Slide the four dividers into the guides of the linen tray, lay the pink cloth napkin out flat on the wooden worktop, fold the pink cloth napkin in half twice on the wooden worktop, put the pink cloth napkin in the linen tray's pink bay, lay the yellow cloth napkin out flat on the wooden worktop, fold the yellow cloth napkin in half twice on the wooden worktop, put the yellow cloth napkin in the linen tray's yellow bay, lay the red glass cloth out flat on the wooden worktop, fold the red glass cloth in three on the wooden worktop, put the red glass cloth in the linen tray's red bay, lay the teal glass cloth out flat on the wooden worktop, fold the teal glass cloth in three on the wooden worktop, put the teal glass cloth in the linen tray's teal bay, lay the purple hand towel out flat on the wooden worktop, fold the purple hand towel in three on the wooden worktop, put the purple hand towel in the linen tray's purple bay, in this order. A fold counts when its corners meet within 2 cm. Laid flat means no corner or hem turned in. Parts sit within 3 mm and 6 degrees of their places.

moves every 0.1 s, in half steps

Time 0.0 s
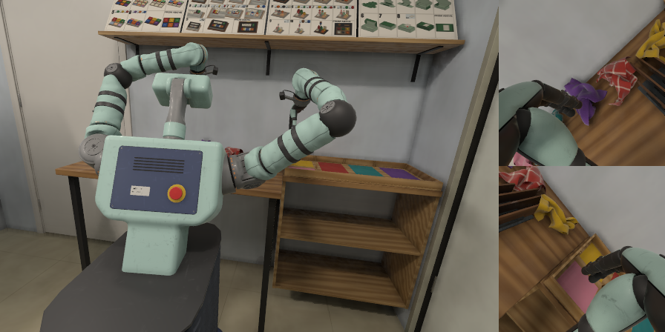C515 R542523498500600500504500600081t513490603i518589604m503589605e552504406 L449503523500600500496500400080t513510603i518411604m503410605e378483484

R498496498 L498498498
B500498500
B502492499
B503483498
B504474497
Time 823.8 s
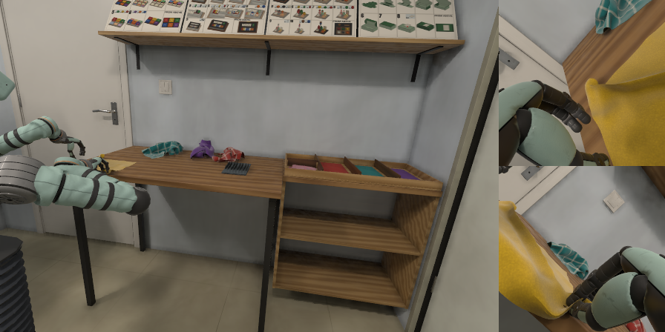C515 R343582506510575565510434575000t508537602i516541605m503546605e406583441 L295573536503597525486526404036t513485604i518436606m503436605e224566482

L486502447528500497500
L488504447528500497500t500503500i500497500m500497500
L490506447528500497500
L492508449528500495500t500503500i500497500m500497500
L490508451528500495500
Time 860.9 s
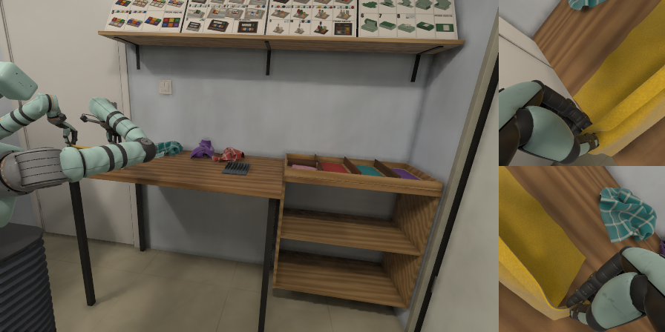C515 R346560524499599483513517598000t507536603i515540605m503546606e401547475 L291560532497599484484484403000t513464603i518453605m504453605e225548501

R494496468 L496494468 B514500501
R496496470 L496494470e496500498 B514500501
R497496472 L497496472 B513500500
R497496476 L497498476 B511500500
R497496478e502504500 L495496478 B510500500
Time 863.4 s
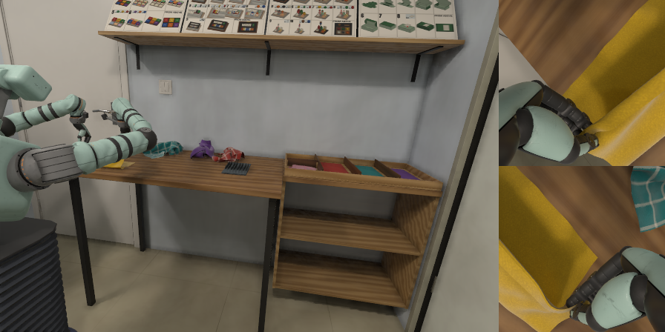C515 R349564539492583445512556582000t507536603i515540605m503546606e396539489 L294564547492583445488444418000t513464603i518452605m504453605e234539513

R506514530480500502500 L503512528480500502500
R505518526480500502500 L505518526480500504500
R505518526482500502500 L505518526482500504500e559496503
R505516522486500502500 L503516522486500502500
R502510516490500501500 L502510516490500501500
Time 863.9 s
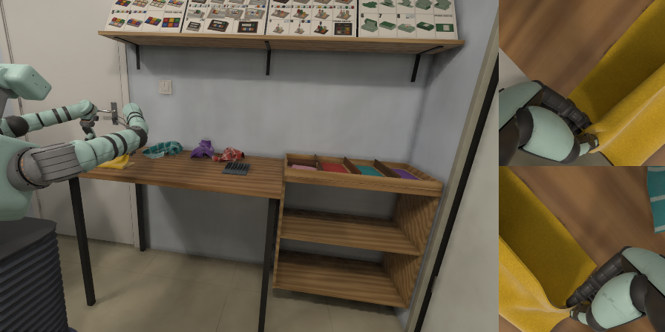C515 R350569546490571431510570571000t507536603i515540605m503546606e385539494 L295569554490572431489430429000t513464603i518452605m504453605e246538514

R501504506 L501506506
R500498498500500500500
hold
hold
R500498496
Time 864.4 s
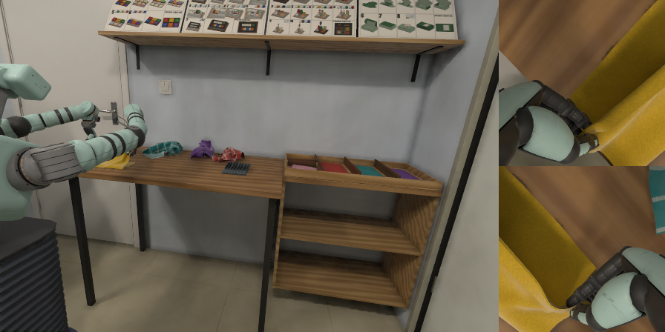C515 R350570547490571430510571570000t507536603i515540605m503546606e382539494 L295570555489571430490430430000t513464603i518452605m504453605e249538514

hold
hold
L497496494
hold
hold
hold
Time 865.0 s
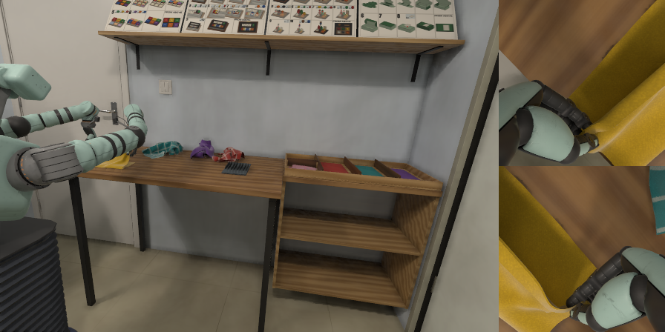C515 R350570547490571430510571570000t507536603i515540605m503546606e382539494 L295570555489571430490430430000t513464603i518452605m504453605e249538514

R500500500 L500502500
R500504504 L498506504
R501508506 L499508508
R501508508 L501510510
R501508508 L501512510500500500500
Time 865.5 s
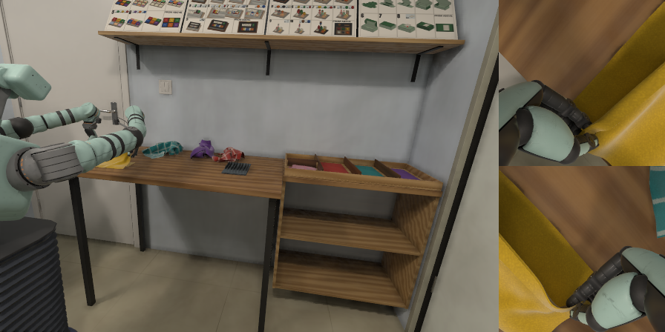C515 R350572549490571430510571570000t507536603i515540605m503546606e379540495 L295572557489571430490429430000t513464603i518452605m504453605e252539514

R501510506 L501512510
R501512508 L499512510
R501514508502500498500 L499514508502500500500
R501514506506500497500 L499514506506500499500
R501514506508500499500 L499512506508500499500
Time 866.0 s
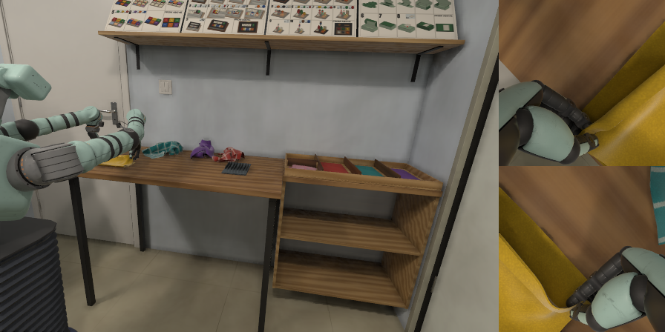C515 R351577553490572431511570571000t507536603i515540605m503546606e375542496 L295577562490572431490430429000t513464603i518452605m504453605e257541513

R500510504506500499500 L500510504506500499500
R502506502504500500500 L500508500506500499500
R502502498
R499498494502500500500
hold
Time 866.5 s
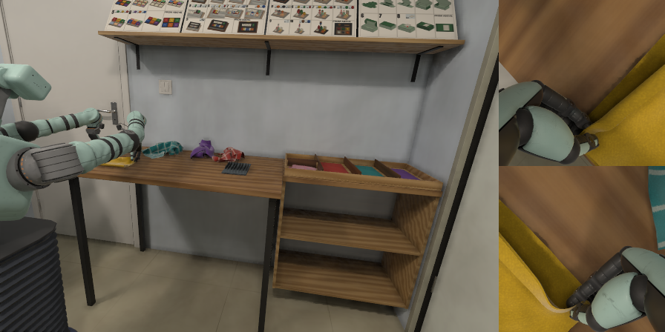C515 R351579555490574433511567573000t507536603i515540605m503546606e375544496 L296579563490574434489433426000t513464603i518452605m504453605e257543513

L499496494
hold
hold
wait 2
R499496492 L497496492
L497496490
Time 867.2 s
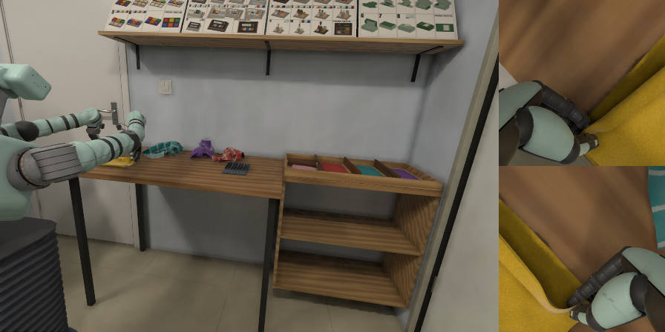C515 R351579555490574434511567573000t507536603i515540605m503546606e376544496 L296579563490574434489433426000t513464603i518452605m504453605e257543513

R501496492
hold
hold
hold
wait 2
L497496494504500500500t501486494i499511496m500504498
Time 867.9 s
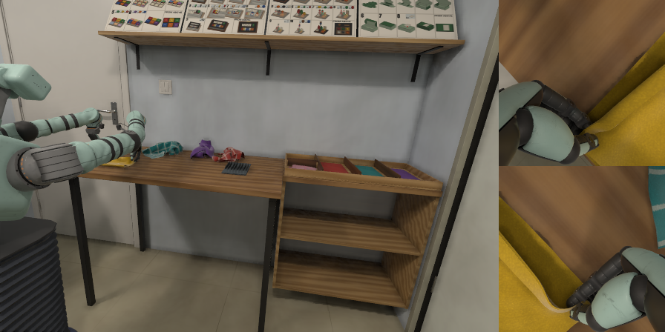C515 R351579554490574434511567573000t507536603i515540605m503546606e376544496 L296579563490574434489433426000t513464603i518452605m504453605e256543514

L497496494508500499500t500495498i500505498m500501499
L497496494514500498500t500507501i500497500m500495500
L498494496520500498500t499507501m500497500
L498492496520500498500t499514501i500491500m500492500
L500492496520500496500t500506501i500497501m500497501
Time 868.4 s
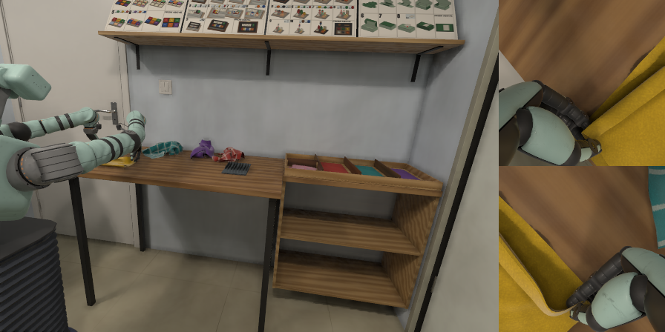C515 R351579554490574434511567573000t507536603i515540605m503546606e376544496 L295579563491583445488444418010t513471604i517449605m503449605e247545514

L502494498520500496500t500508500i500494500m500493500
L500496498520500498500t500503500i500498500m500497500
L498494496516500498500t500505500i500495500m500496500
L500494496510500497500t500503500
L500496498506500497500i500498500
